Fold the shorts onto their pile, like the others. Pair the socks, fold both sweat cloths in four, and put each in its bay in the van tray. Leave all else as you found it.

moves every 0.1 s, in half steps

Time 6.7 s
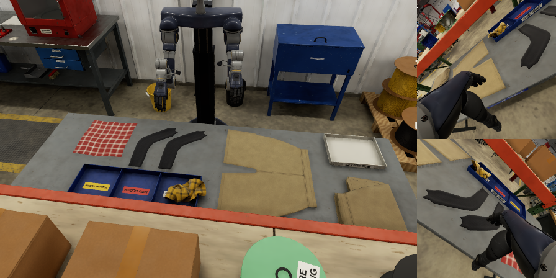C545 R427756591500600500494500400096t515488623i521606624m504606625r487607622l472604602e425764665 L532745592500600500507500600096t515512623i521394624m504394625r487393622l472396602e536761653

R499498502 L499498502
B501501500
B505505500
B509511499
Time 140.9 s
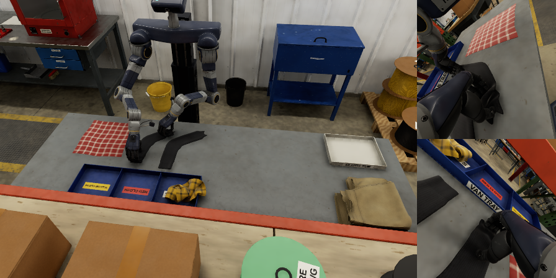C545 R393791514499600498494498400060t515509624i521584625m504584625r488585622l473587609e358751610 L428791565499600499590502544042t515482624i521425625m504425625r488430621l473428609e499772628

R501508502t501501500 Lt500500501
Rt500503500i500497500m500497500r500497500l500497500
R500508506t500510500i500495500m500498500r500494500l500494500 L499508502t500502500i500499500m500499500r500497500l500498501
R502508509t501521498i500489500m500495500r500494500 L498508501i500498500m500498500r500494500l500494500
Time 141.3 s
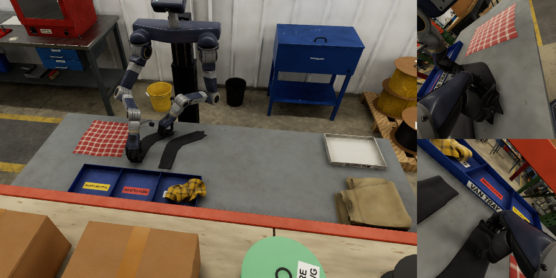C545 R393791515500600499494499400057t515510624i521582625m504582625r488582622l473583609e358751610 L428791565499600500590501544041t515482624i521425625m504425625r488430621l472428609e499772627

R502508509t503536492i500482498m500491499r500495500l500496500 L496508499t500503500i500497500m500496500r500492500l500492500
R500508508t504541487i500478496m501486498r500494500l500495500 L496506499t501499500i500499500m500499500r500497500l500496500
R499506510t502527490i500482496m501487498r500491500l500491500 L496506499r500502500l500502500
R501506511t500506498i500491498m500491499r500489500l500489500 L496508501t501490499i500504500m500502500r500506500l500506500
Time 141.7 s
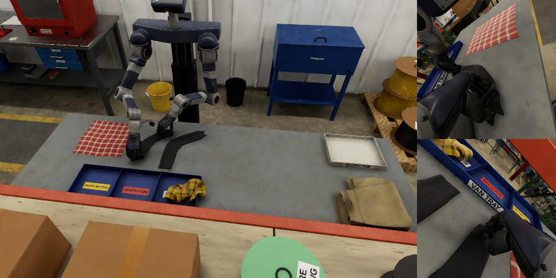C545 R393792516500600499494499400002t518549616i521563623m505569623r488574622l473576609e358752612 L427791564499600500590501544044t515484624i521424625m504424625r488424621l472422609e499772625

R501506511t499494504i500496500m500495501r500490500l500490500 L496508501t502478496i500510499m500505500
R501506511t499492504i500497500m500498501r500493500l500493500 L496506501t503466490i500516496m500508498
R501508511t499490505i500500501m500500501r500498500l500498500 L498506501t504463485i500521494m500512497r500503500l500503500
R501508511t499488505i500503502m500502502r500501500l500501500 L498506499i500517495m500511498r500505500l500505500
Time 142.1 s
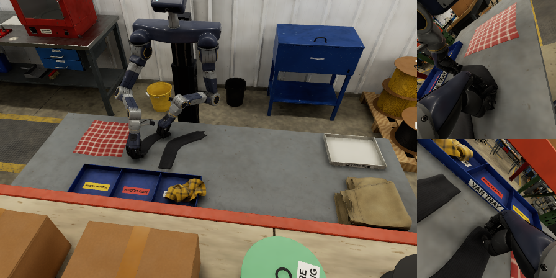C545 R393792517500600499494499400006t516541620i521560623m504564623r488564622l473566609e358753613 L426792564499600500590500544004t517454617i521437622m504433622r488430621l472427609e499771624

R501508511t499487504i500506502r500503500l500503500 L496504499t502485493i499514496m500508499r500506500l500507500
R501510511t499493503i500502502m500499502r500499500l500499500 L496506501t502484492i499515496m501507499r500506500l500506500
R501512511t500500501i500501500m499500500r500496500l500496500 L496506501i499516496r500505500l500506500
R501512511t501511497i500495499m500498499r500495500l500495500 L496506499t502481491i500517495m501507499r500505500
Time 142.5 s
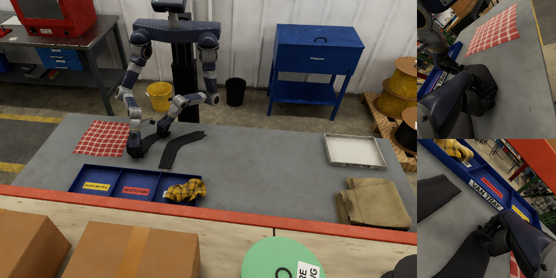C545 R393791519500600498494498400015t516534624i521564625m504565625r488564622l473566609e358754614 L425792564499600500590501544001t517455618i521438623m504438623r488437621l472435609e499771623

R500510513t502524491i499487496m500494498r500496500l500496500 L496508499t503479489i500518494m500508498l500504500
R501510511t504532484i499482494m501491497 L496508499t503477488i499519493m500508497r500503500
R501508511t504527484i499484493m500491497r500498500 L496508501t502476487i498520493m500509497r500503500l500503500
R501508511t504528484i499482493m500491497r500498500l500498500 L496508501t502475486i498521492
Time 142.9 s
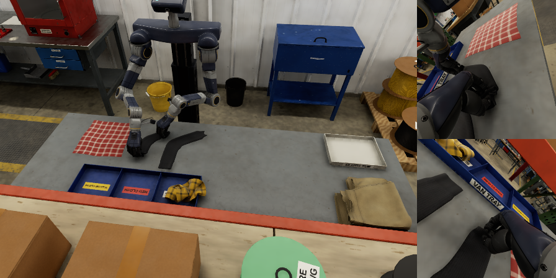C545 R393792520500600498494498400001t516545621i520560624m504561623r488560622l473562609e358755616 L424792563499600500590501544001t517455619i520439624m504440624r488441622l472439609e499771622

R501508511t504528483r500498500 L496508499m500510497r500502500l501502500
R499508510t505528483i500480492m501491497r500498500l500497500 L496508499t504474485i501522491r500502500l501502500
Rt505529483i501479492m501491497r500498500
R499510504 Lt504473485i501523491m501510496
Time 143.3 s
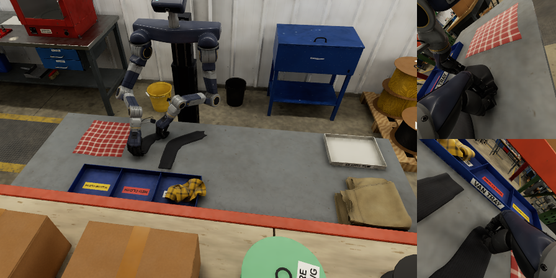C545 R393792522500600498494498400000t515545621i517560624m504560624r488558622l473559609e358755617 L423792562499600500590501544000t517455619i520439625m503441624r488443622l473442609e499771621

R499510504m500491496r500498500l500499500 L499508504r500501500l500501500
Rt506530482i503478491m500490496l500499500 Lr500501500
Lt505472484m501511495r500502500l500501500
Rl500499500 Li504524490l500501500
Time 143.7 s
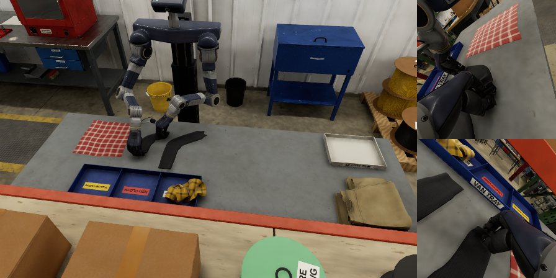C545 R393791522500600498494498400000t517545621i525559625m504560624r488556622l473558609e358755617 L423792563499600499590501544000t515455620i515439625m504441625r488445622l473443609e499771621

Rt504531481r500499500l500499500
Rt505528483i493481492l500498500 L501508502l500501500
Rm501491496r500499500 Li493523490l500501500
R501506504i495480491 L501504504t500472483i491522491m501509496r500501500l500501500
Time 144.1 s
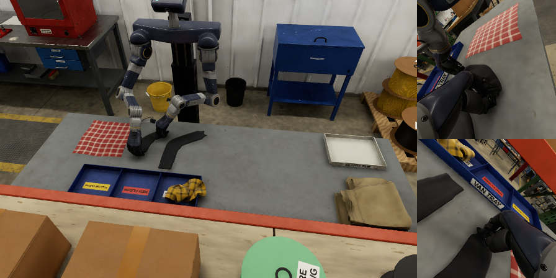C545 R393792522500600498494498400000t512548620i519559625m503559624r488555622l473556609e358755617 L423792562499600500590501544000t521454620i530441625m504445623r488446622l473444609e499771621

R499496504t509528483i501478490m502489496 L501494502l500501500
R499484502i501477490r500499500 L501480502t500471483l500501500
R501470502 L501466502m500509496r500501500l500501500
R505462506m500488495 L507462504i488521491l500501500
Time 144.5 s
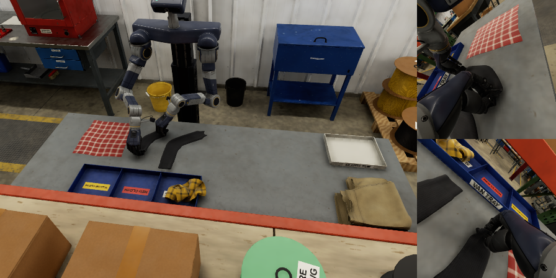C545 R393788522500600499494499400000t512549620i519559625m504560625r488554622l473556609e357755616 L423788562500600500590500544000t521454621i532441625m505445624r488447622l472445609e499770618

R512462508 L515462506t500470482r500501500l500501500
R521464506502502501500i501476490l500499500 L522466509i489523490r500501500l500501500
R529468506 L531470509501502498500i491524489m501509496r500501500l500501500
R535470510r500499500 L536472511502502499500i492526489r500501500l500501500
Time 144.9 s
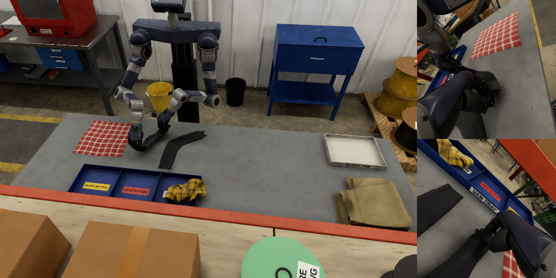C545 R397781523500600500493500400000t511548620i518559625m503559625r488554622l473555609e358753612 L428780564500600500590500544000t518453621i523438626m504446624r488448622l472446609e500770617

R538472513502502501500t509529482m502488495 L538472511i497528488
R538474513 L541474510501502498500t502471482
R536476513e506488479 L541476510r500501500
R536480513 L538480511500502500500
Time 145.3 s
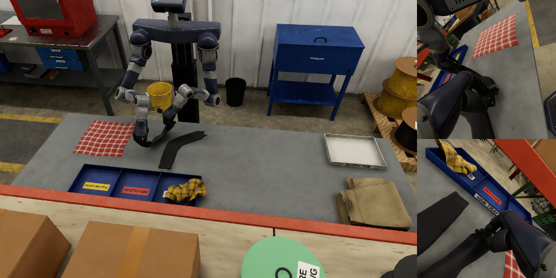C545 R405775526500600501492501400000t511548620i518559625m503559625r488553622l473555609e360751608 L437774566501600501591499543000t519453621i520438627m504446624r488449622l472447609e500771619

R536482513500502500500 L536482513
R538484513 L536484511
R538484513 L538486511
R536486513 L538486513502502499500
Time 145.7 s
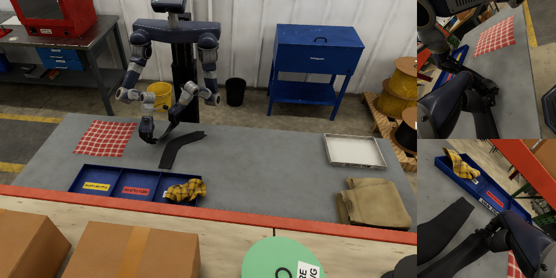C545 R414771528500600501491501400000t511548620i518559625m503559625r488553622l473555609e363749604 L445771568500600501591499542000t519453621i519438627m504446624r488449622l472447609e501771623

R532488511500502500500 L536488511
R528492510 L529492506500502500500
R522494509 L521494506
R515496506t509530482 L513496506
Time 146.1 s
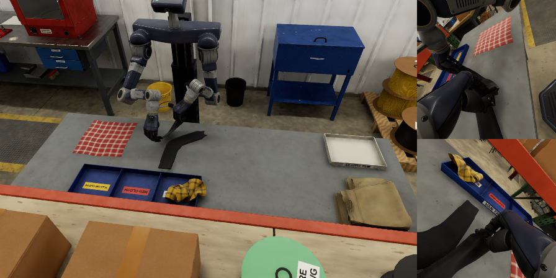C545 R420769530500600501490501401000t511548620i518559625m503559625r488553622l473555609e366749601 L452769570500600501591499541000t519453621i519438627m504446624r488449622l472447609e501771625

L505498504
Ri501476489
Rm502487494l500499500
Rr500499500
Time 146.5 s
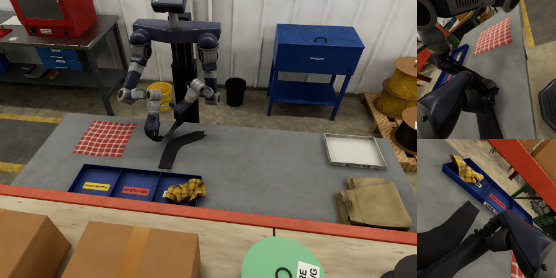C545 R421769530500600501490501401000t513549621i522559626m503560625r488553622l473555609e367749601 L452768570500600501591499541000t519453621i519438627m504446624r488449622l472447609e501771625

hold
hold
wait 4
R507500496 L507500496
R514500489 L514502489
